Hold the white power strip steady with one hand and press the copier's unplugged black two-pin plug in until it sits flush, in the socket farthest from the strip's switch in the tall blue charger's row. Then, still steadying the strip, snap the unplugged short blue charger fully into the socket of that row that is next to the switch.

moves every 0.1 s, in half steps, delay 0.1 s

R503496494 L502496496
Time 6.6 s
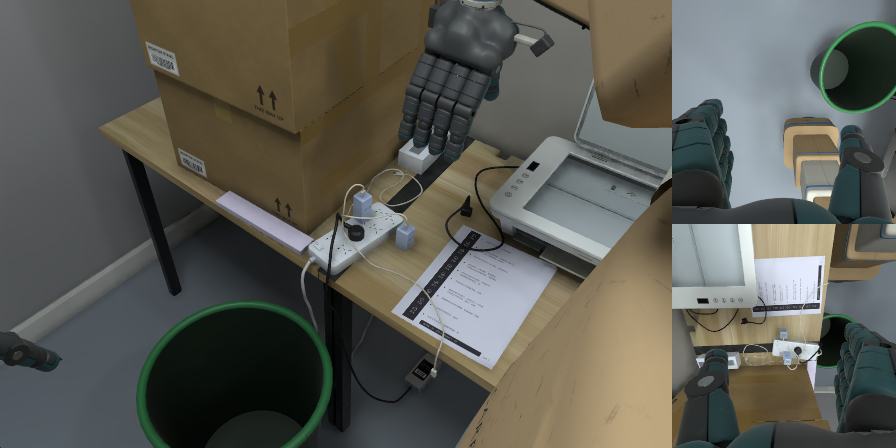C544 R546625445501600499435500424157t500404681i543593684m514593684r486593684l457593684e615581403 L380663338499600500565500576156t500597680i543407683m514407683r486407683l457407683e438605278

R500496500500496500500t500506500i500494500m500494500r500494500l500494500 L504498498
R499494506502488500500t500511500i500489500m500489500r500489500l500489500 L508498505502500498500
R497492514504478502500t500511500i500489500m500489500r500489500l500489500 L511498511504502496500
R496490520504470502500t500510499i500489500m500489500r500489500l500489500 L514498516506504497500
R495488524504464502500t500509499i500489500m500489500r500489500l500489500 L520500522509504495500
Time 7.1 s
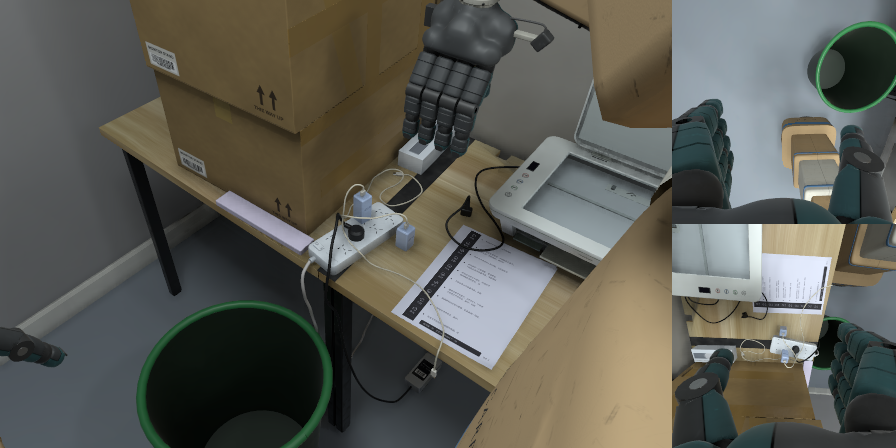C544 R545624449500600501448500415140t500415681i543581684m514581684r486581684l457581684e613581404 L382663341501600502566497575156t500597680i543407683m514407683r486407683l457407683e438605279

R496490522506464501500t500510499i500489499m500489499r500489499l500489499 L525500527509504495500
R496490522506464501500t500510499i500490499m500490499r500490499l500490499 L529500533509504493500
R496490522506464501500t500510500i500489500m500489500r500489500l500489500 L534500538511504491500
R496490522506464501500t500511500i500488500m500488500r500488500l500488500 L536498542513504491500
R498490522506464501500t500511500i500488500m500488500r500488500l500488500 L536496542513504491500
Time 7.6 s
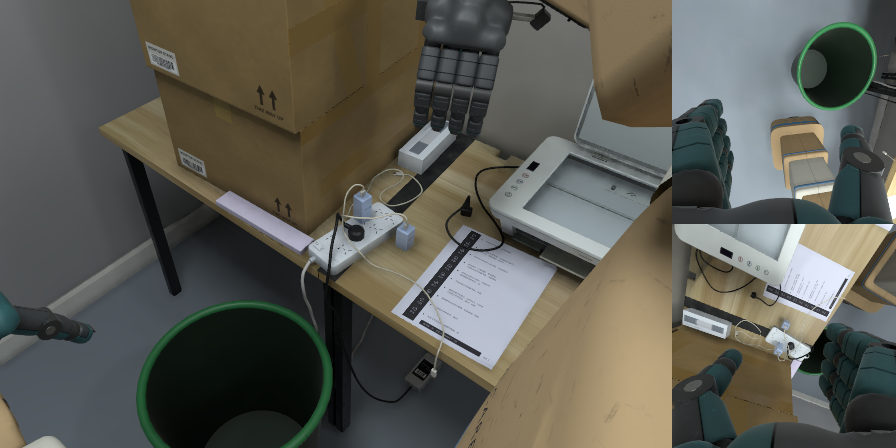C544 R544623455498600503477503403114t500427681i543566684m514566684r486566684l457566684e610582405 L389664350508599510569487572156t500597680i543407683m514407683r486407683l457407683e440605281

R498490520506466501500t500511500i500488500m500488500r500488500l500488500 L538496540511506489500
R496490520506466501500t500511500i500488500m500488500r500488500l500488500 L540496540511506489500
R496490520506464499500t500511500i500488500m500488500r500488500l500488500 L540494540513504491500
R496490518506464499500t500511500i500488500m500488500r500488500l500488500 L538492538513504491500
R498490516504464498500t500511500i500488500m500488500r500488500l500488500 L538492538511504489500
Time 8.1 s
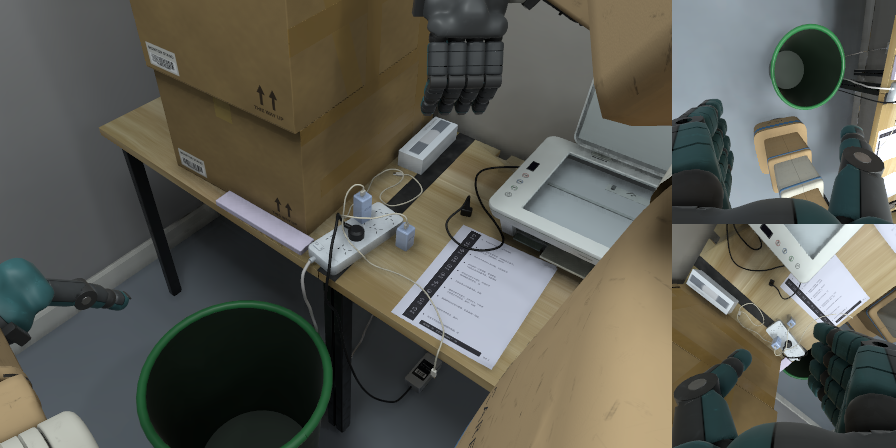C544 R542621463496600507515507401079t500442681i543547684m514547684r486547684l457547684e606582407 L400664364518596521570472566156t500597680i543407683m514407683r486407683l457407683e442603286

R498490518504464498500t500511500i500488500m500488500r500488500l500488500 L540492538511504489500
R496492518506466499500t500512500i500488500m500488500r500488500l500488500 L542492537511504491500
R496492516506466499500t500512500i500488500m500488500r500488500l500488500 L541490534511502491500
R498490516506464497500t500512500i500494500m500494500r500494500l500494500 L542486537513502489500
R498490516504464496500t500512500i500495500m500495500r500495500l500495500 L543486535513502489500
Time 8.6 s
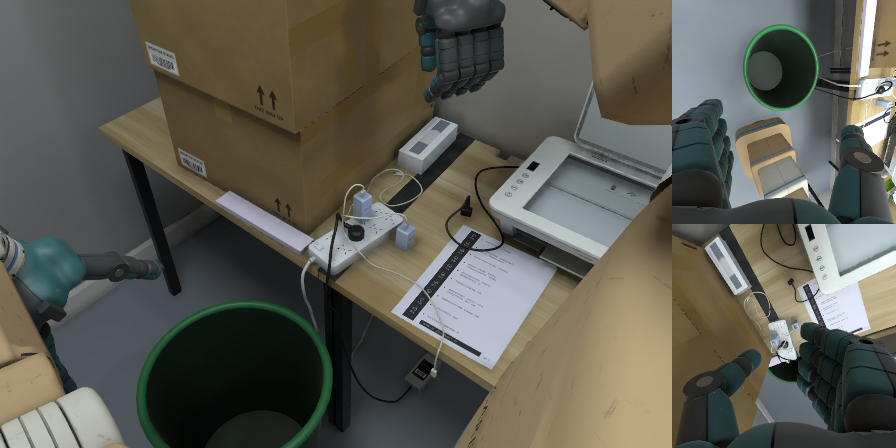C544 R541620468495600509545510411050t500455681i543531684m514531684r486531684l457531684e603582408 L410662375527592529569461561156t500597680i543407683m514407683r486407683l457407683e444602290

R498492516504466496500t500513500i500496500m500496500r500496500l500496500 L543486535511504489500
R497492514504464498500t500502500i500499500m500499500r500499500l500499500 L543486535511504489500
R499492514504464496500t500507498i500495499m500495499r500495499l500495499 L543486533511502489500
R499490514506466497500t500504500i500499500m500499500r500499500l500499500 L545484531511502489500
R499490512506466497500t500505499i500498500m500498500r500498500l500498500 L545482531511502489500
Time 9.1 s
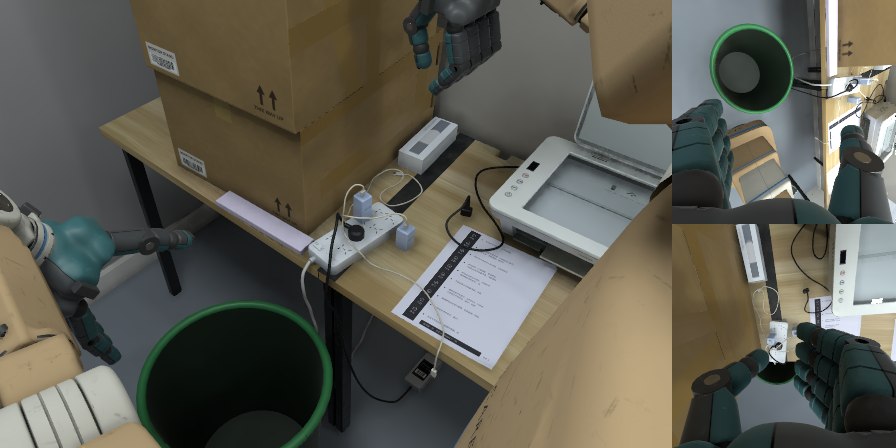C544 R540619474495599510575510434034t500466680i543526683m514526683r486526683l457526683e598582410 L422659387538585538566447554156t500597680i543407683m514407683r486407683l457407683e447600294

R499492512504464496500t500511497i500496499m500496499r500496499l500496499 L545482531509502491500
R497494512504464496500t500501500i500500501m500500501r500500501l500500501 L545482531509502489500
R497494512504466496500t500505499i500498500m500498500r500498500l500498500 L545480531511500489500
R499494512505466494500t500499501i500502500m500502500r500502500l500502500 L545480529511500489500
R499490510505464494500 L547478527509502489500
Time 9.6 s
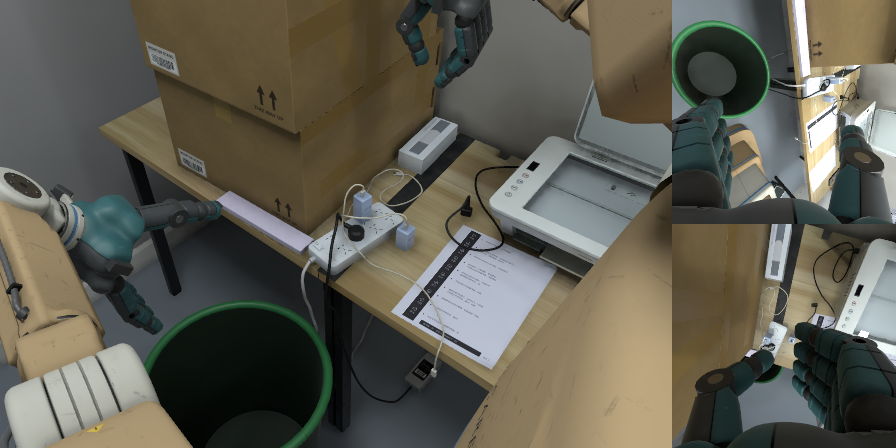C544 R540619478495599511591509460027t500472679i543524684m514524684r486524684l457524684e595581410 L433656396546578544561437548156t500597680i543407683m514407683r486407683l457407683e450598297

R499490510504464496500i500502500m500502500r500502500l500502500 L545476527509502489500
R497494510502464496500 L548476525509500489500
R497494510503466494500 L548476523509500487500
R497492508505464494500 L548476525509500487500
R497494506505464494500 L548474525509500489500
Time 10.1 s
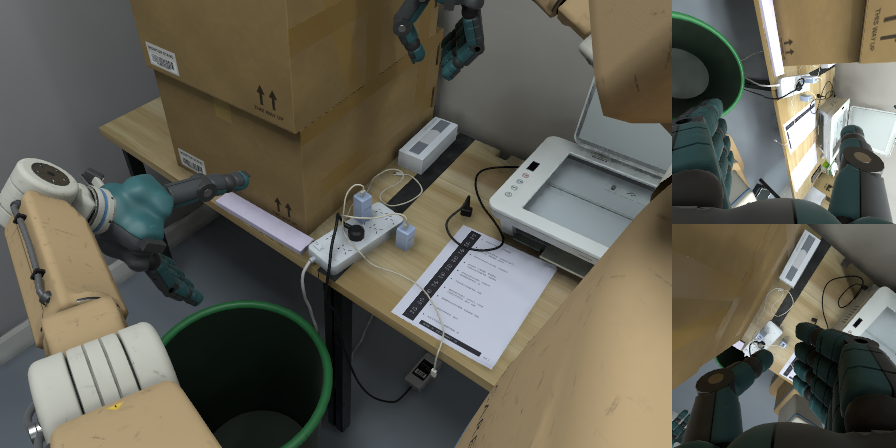C544 R539618482496599512600505494029t500471680i543526683m514526683r486526683l457526683e590580412 L445651406554568549554427542156t500597680i543407683m514407683r486407683l457407683e453597301

R499494508503466494500 L548474521509500489500
R499494508502466496500 L546474519509500487500
R497492506502464496500 L544474517509500489500
R497492506503464494500 L541476514507500491500
R498494504503466494500 L535478510505498490500
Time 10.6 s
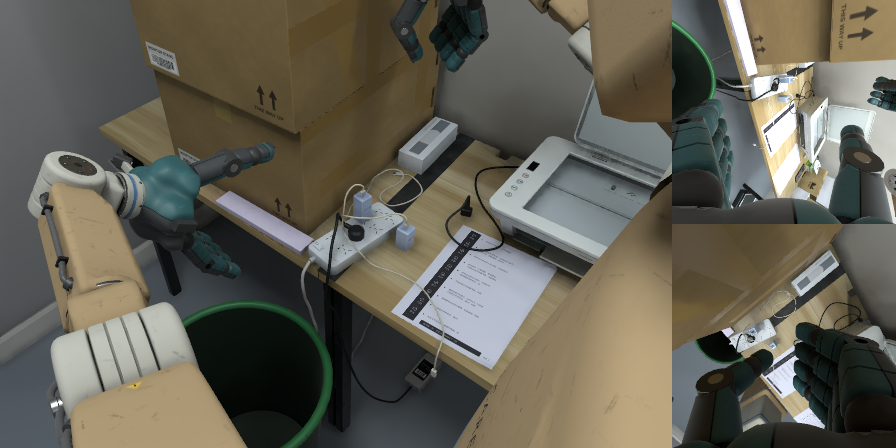C544 R538617486496599512596500529029t500471680i543526683m514526683r486526683l457526683e586579412 L457645414561558554545418536156t500597680i543407683m514407683r486407683l457407683e456595305

R498496504503466494500 L531478507505498490500
R498494504503464494500 L530480505505500492500
R498494504503464494500 L526480503505500494500
R498494504503466494500 L522484498503500494500
R498494502502470496500 L519486496503500494500
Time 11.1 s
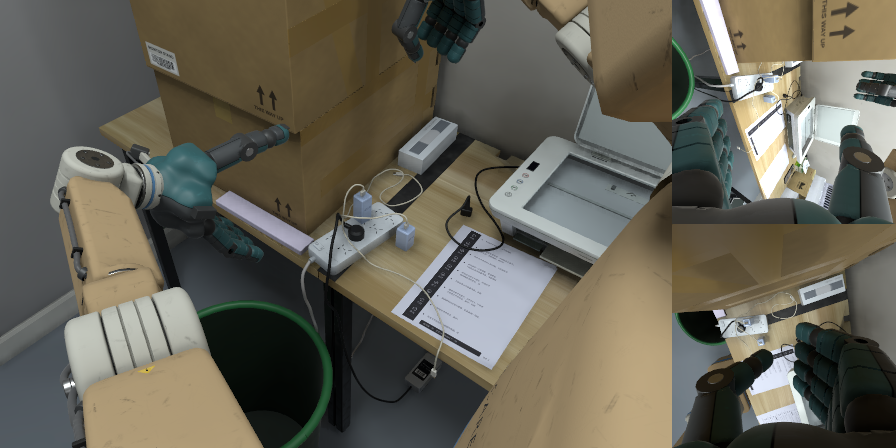C544 R537617488497599512580495560029t500471680i543526683m514526683r486526683l457526683e582578413 L463642419565551556539414533156t500597680i543407683m514407683r486407683l457407683e459593307

R498494500500476496500 L515486494
R500494498500486498500 L513490489
hold
R503496494502500500500
hold
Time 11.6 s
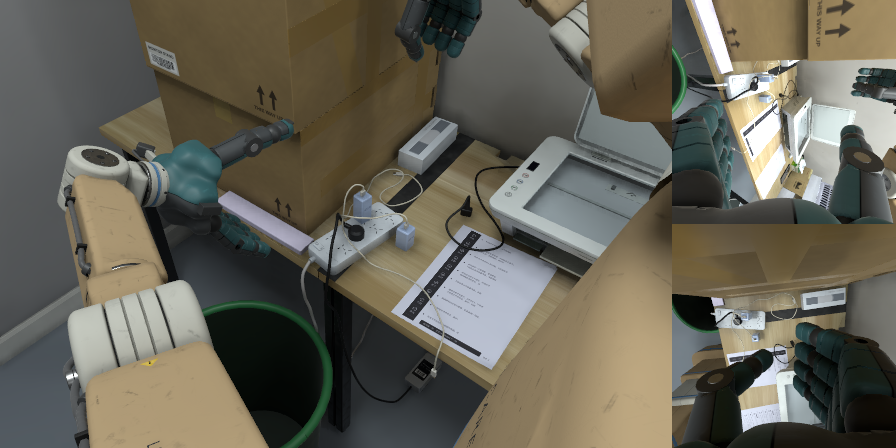C544 R536617489498599512570493571029t500471680i543526683m514526683r486526683l457526683e580577414 L465641420566550557538413533156t500597680i543407683m514407683r486407683l457407683e459592308

hold
R500496496 L505494488
R500502496e478502502 L505500488e497488510
R501512494e480512502 L505506486e497504506
R503520494e482520502 L508518485500500498500e497510506
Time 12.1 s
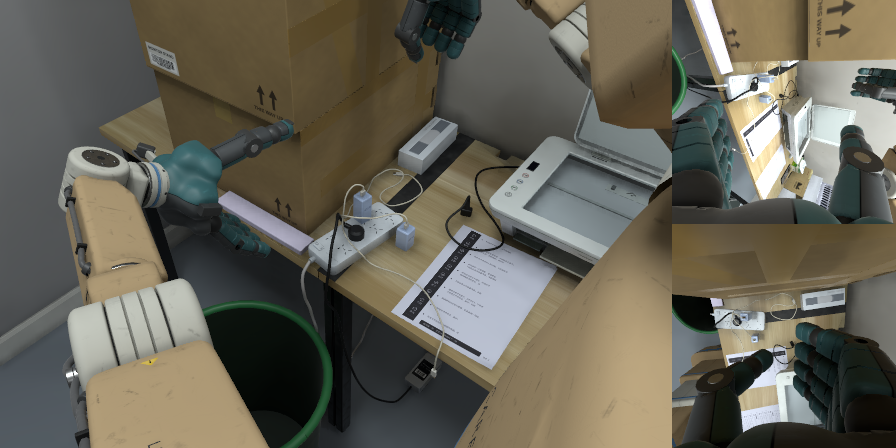C544 R536619489498599512570493571029t500471680i543526683m514526683r486526683l457526683e580580414 L465643420566550557538413533156t500597680i543407683m514407683r486407683l457407683e459594308

R503524494e482526502 L507520489e497510510
R503532494e480532502 L505530488e497518510
R501538494e480538502 L505536488e497526508
R500544496e480542502 L505542486e497526510
R501552494e482546500 L505548486e497520512
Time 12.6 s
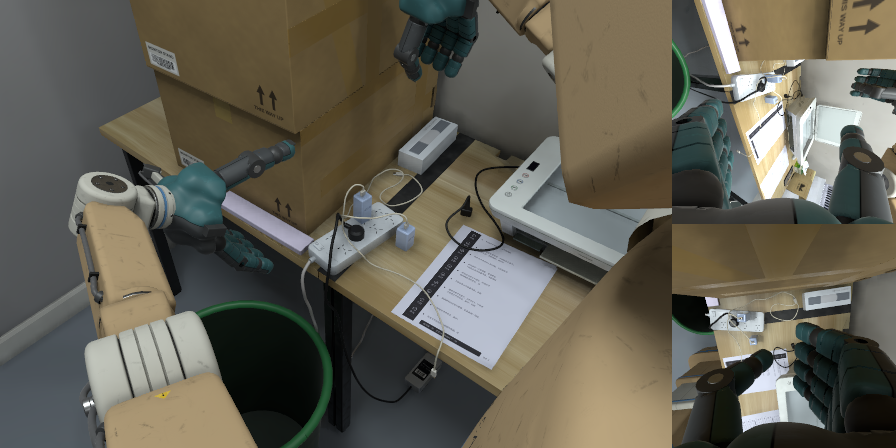C544 R536629489498599512570493571029t500471680i543526683m514526683r486526683l457526683e580590414 L465654420566549557537413532156t500597680i543407683m514407683r486407683l457407683e459604308

R501552494e484546500 L505546488e497516514
R501544494e482542502 L505540488e497526510
R502540496e482540502 L505536488e499532508
R502538496e482540502 L505536486e499534506
R503538494e482540502 L507538487e499536506
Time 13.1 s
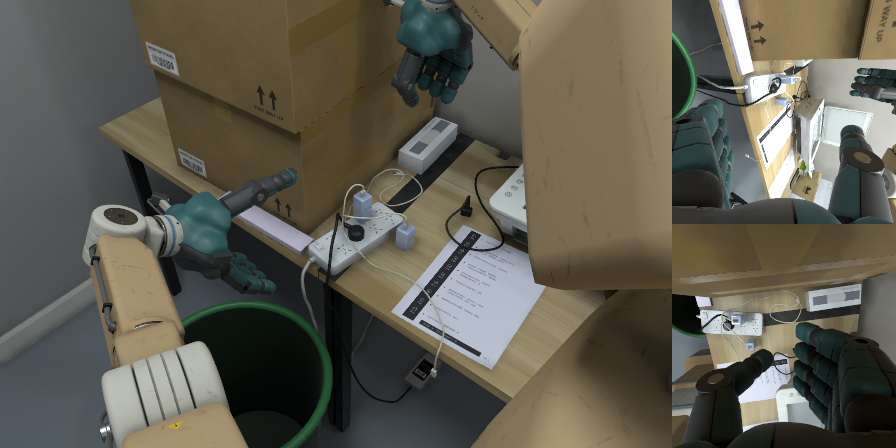C544 R536642489498599512570493571029t500471680i543526683m514526683r486526683l457526683e581601414 L465666420566549557537413532156t500597680i543407683m514407683r486407683l457407683e459614309

R501542494e482544502 L507542489e499532508
R501544494e482544502 L505542488e497532508
R500540496e482542502 L505536488e497536506
R502538496e483540504 L505534488e497538506
R501540494e484542502 L505538490e497536508
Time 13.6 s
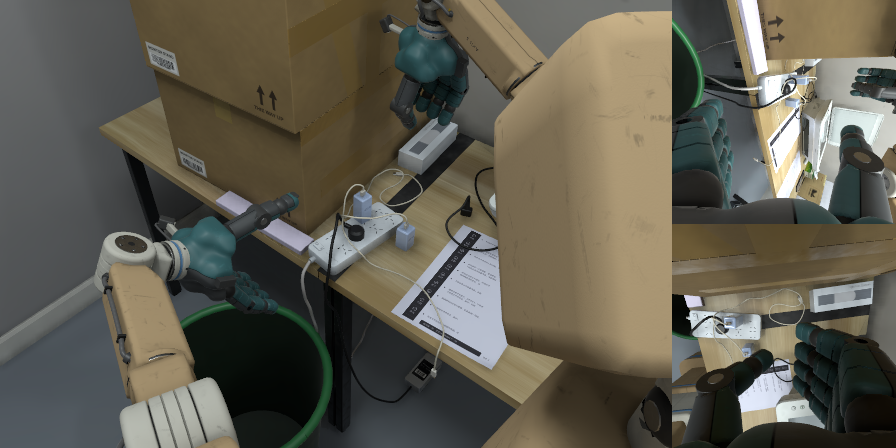C544 R536656489498599512570493571029t500471680i543526683m514526683r486526683l457526683e581616414 L465680419566549557537413532156t500597680i543407683m514407683r486407683l457407683e459632308

R501542494e484544502 L505540490e497534508
R502542496e484544502 L505540490e497536508
R502542496e483544504 L505540490e497538508
R502542496e483544504 L505540490e497538508
R503540494e483544504 L505538490e497538508
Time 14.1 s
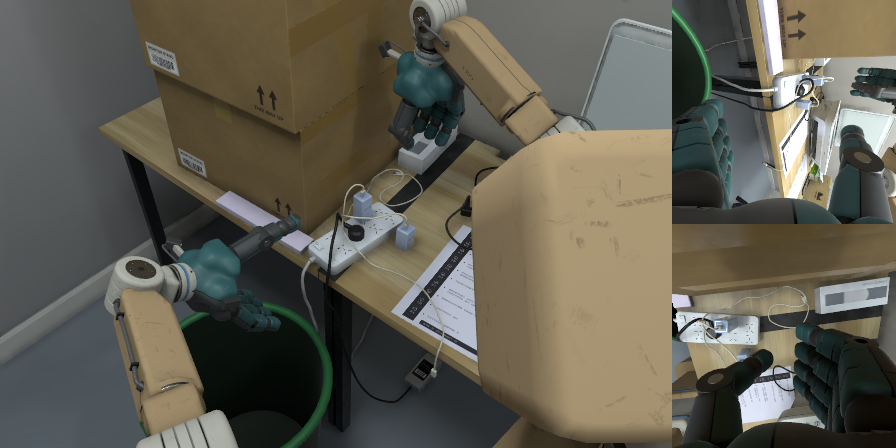C544 R536668489498599512570493571029t500471680i543526683m514526683r486526683l457526683e581629414 L465692419566549557537413532156t500597680i543407683m514407683r486407683l457407683e459647307

R501540494e483544504 L505538492e497536508
R500540496500500500500e483544504 L505536492e497536508
R500542496e483544504 L503540492e495536508
R500540496e485544504 L503542492e495536508
R501538494e487544505 L503538492e495538508
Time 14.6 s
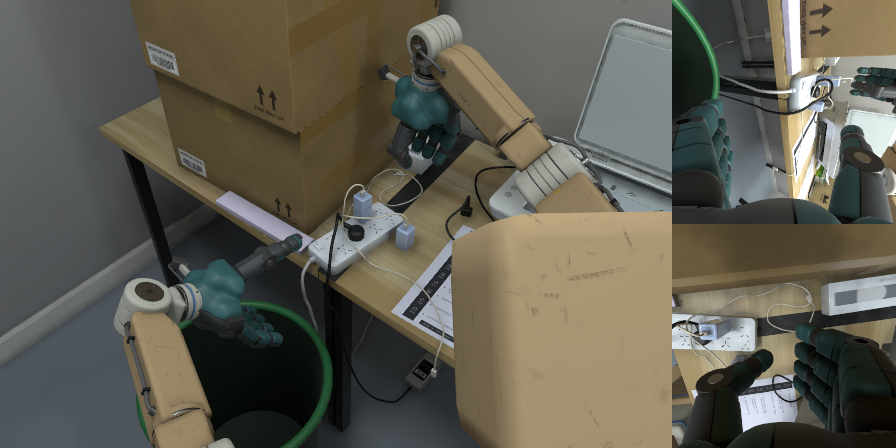C544 R536681489498599512570493571029t500471680i543526683m514526683r486526683l457526683e582641415 L465705419566549557537413532156t500597680i543407683m514407683r486407683l457407683e459662307

R502538496e487544505 L503536494e495538508
R502540496e487544505 L503538494e495538508
R500538496e487544505 L503538494e495540508
R500536496e487544505 L503536494e495542508
R500536496e489544505 L503536494e497542508
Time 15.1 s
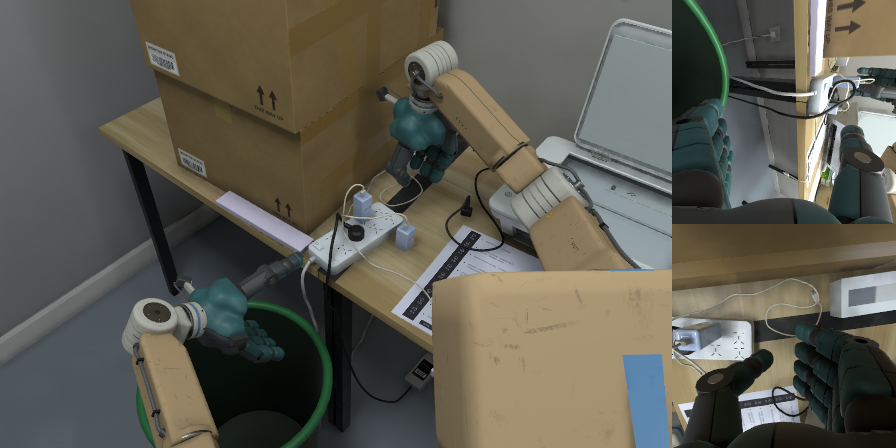C544 R536691489498599512570493571029t500471680i543526683m514526683r486526683l457526683e583651416 L465715419566549557537413532156t500597680i543407683m514407683r486407683l457407683e459674307

R502532496e489542507 L503530494e497544508
R502522496e489534507 L502522496e497536508
R500514496e487524505 L502514496e495518508
R500506496 L502506496e495500506
Le495490508
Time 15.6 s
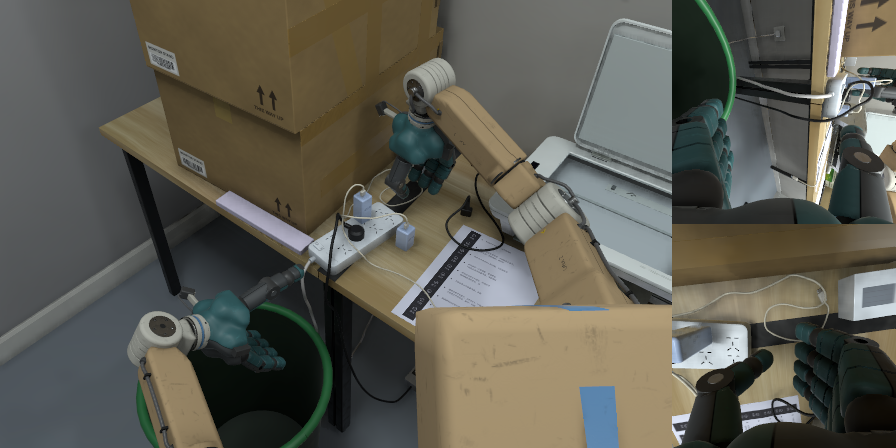C544 R536699489498599512570493571029t500471680i543526683m514526683r486526683l457526683e584660417 L465723419566549557537413532156t500597680i543407683m514407683r486407683l457407683e459688306

L503498494500500500500
hold
hold
R501508494 L502498498
R501520494 L504496500
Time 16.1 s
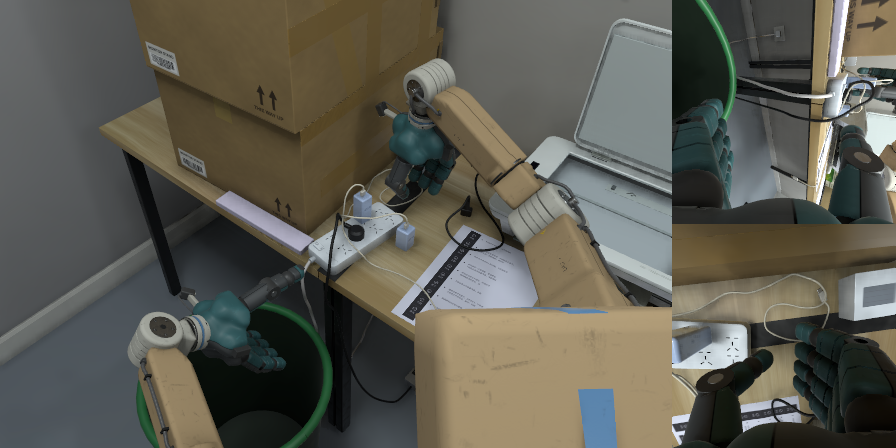C544 R536699489498599512570493571029t500471680i543526683m514526683r486526683l457526683e584660417 L465723419566549557537413533156t500597680i543407683m514407683r486407683l457407683e460689306

R499530494 L504496504
R497530494 L503496506
R495524491 L503496508
R493514487 L503498506
R490504485 L505496507
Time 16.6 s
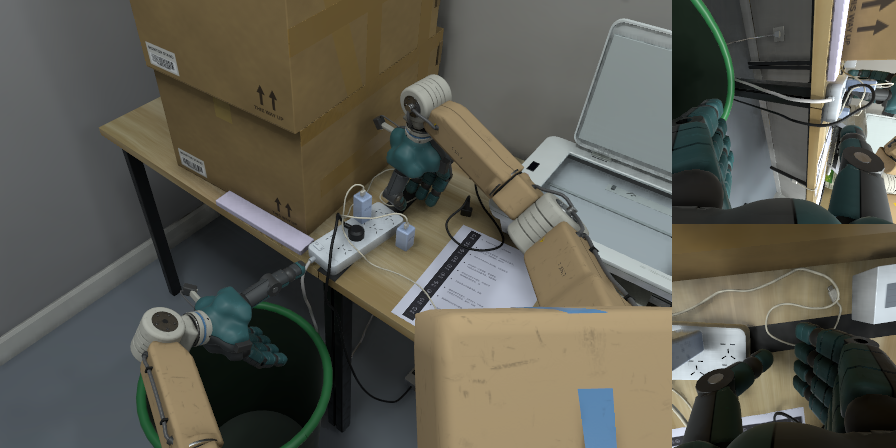C544 R535707488498599512570493571029t500471680i543526683m514526683r486526683l457526683e585665416 L466723422566549557537413532156t500597680i543407683m514407683r486407683l457407683e459685309

R486498482 L506496505
R484496480 L505494507
R480498478 L504496504
R480498478t500499501 L504496504
R484498480t500498501 L504496502
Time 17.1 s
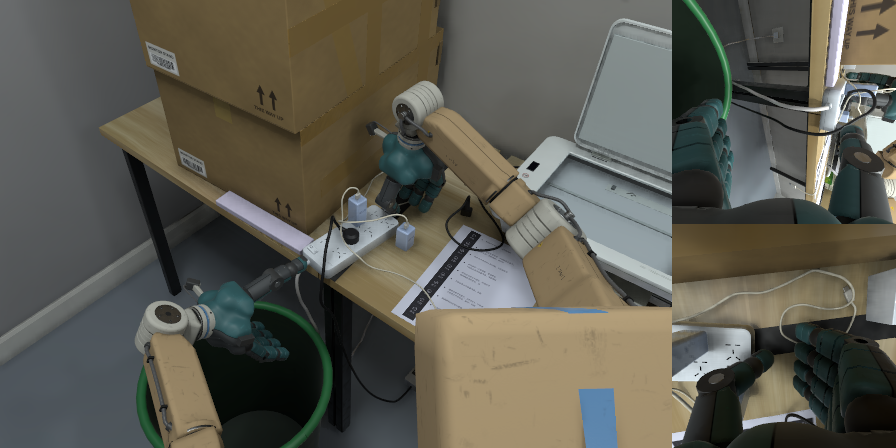C544 R531708484498599512570493571028t500472680i543526683m514526683r486526683l457526683e584667415 L467723425566549557537413532156t500597680i543407683m514407683r486407683l457407683e458680312

R486498484 L504494498
R489498487t500497501 L505494494
R493498489
hold
Rt500496501 L503494492
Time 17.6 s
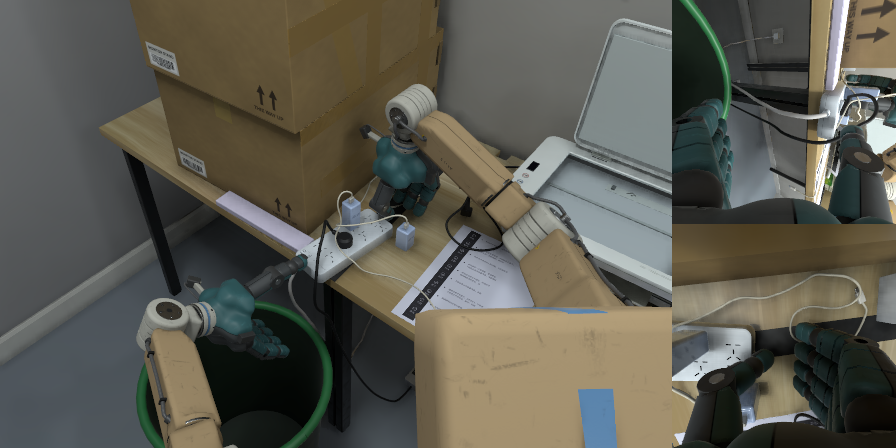C544 R528707481498599512570493571028t500472680i543526683m514526683r486526683l457526683e583668415 L467723427566549557537413532156t500597680i543407683m514407683r486407683l457407683e457677314

hold
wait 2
Rt500495501
Rt500513500i500509500m500509500r500509500l500509500
hold
Rt500512500i500509500m500509500r500509500l500509500
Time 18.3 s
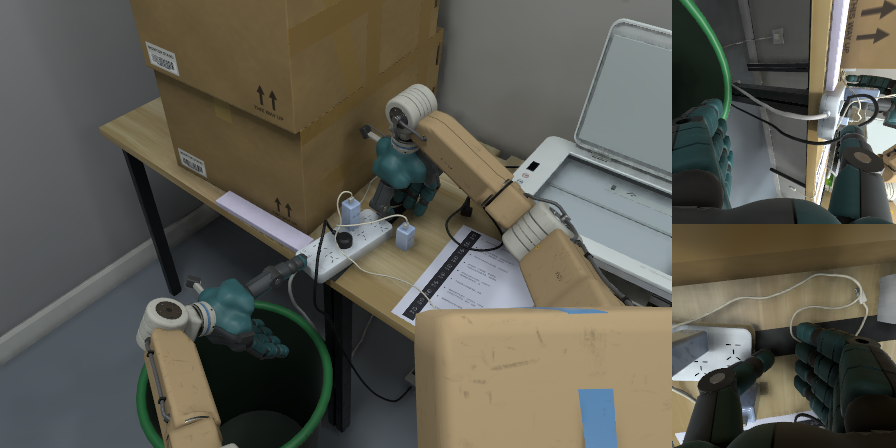C544 R528708481498599512570493571028t500478681i543532684m514532684r486532684l457532684e583669415 L466724427566549557537413533156t500597680i543407683m514407683r486407683l457407683e457676314

Ri500510500m500510500r500510500l500510500
Ri500508500m500508500r500508500l500508500
hold
hold
hold
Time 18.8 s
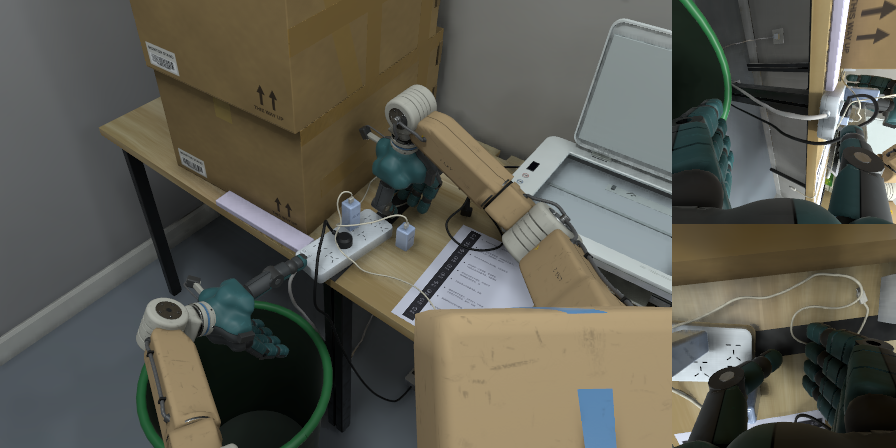C544 R528708481498599512570493571032t500484680i543542683m514542683r486542683l457542683e583669415 L466724427566549557537413533156t500597680i543407683m514407683r486407683l457407683e457676314

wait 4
R501492494
hold
R503494494
hold
hold
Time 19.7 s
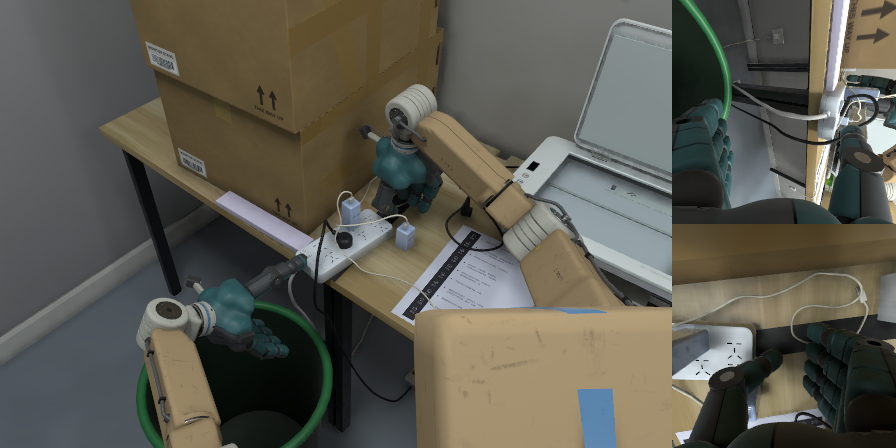C544 R528707481498599512570493571032t500484680i543542683m514542683r486542683l457542683e583669415 L466724427566549557537413532156t500597680i543407683m514407683r486407683l457407683e457676314

R502492498
R508476505 L507494493
R517458510 L511494495
R529440515 L512494497e498460518
R542432517502498498500 L511494495
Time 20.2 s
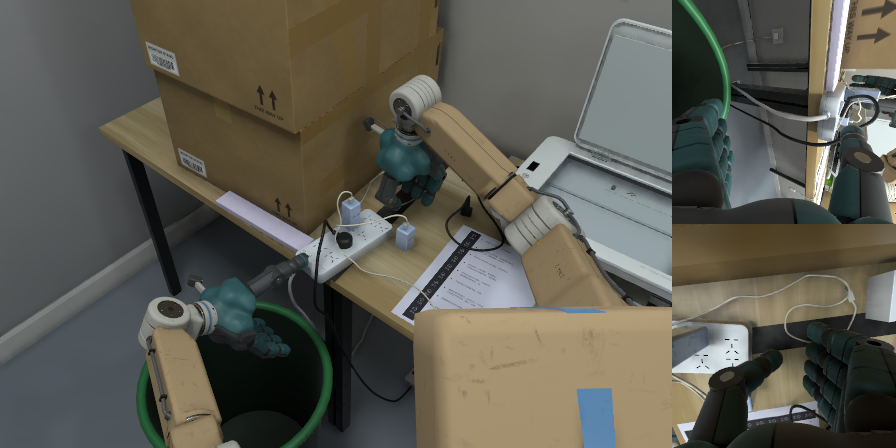C544 R530702483498599512570493571032t500484680i543542683m514542683r486542683l457542683e584666416 L467724428566549557537413532156t500597680i543407683m514407683r486407683l457407683e457675315

R563442511503494494500 L509492495
R581464498501490490500 L509494493
R589482491501488488500 L509494491
R590494485503486486500 L507496489
R588498481503488486500
